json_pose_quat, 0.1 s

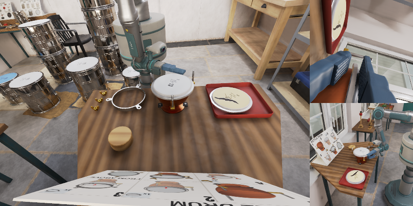R 490 207 123, 58 81 0, 0 1 100, 19. Base. Camera 1077 107 476, -75 -5 -66, 2 99 -10
{"arm": {"position": [0.490, 0.207, 0.123], "rotation": [0.217, 0.214, 0.675, 0.672], "gripper": 0.019}, "base": [0.000, 0.000, 0.000]}

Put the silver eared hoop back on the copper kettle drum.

{"arm": {"position": [0.476, 0.222, 0.132], "rotation": [0.216, 0.217, 0.679, 0.667], "gripper": 0.022}}
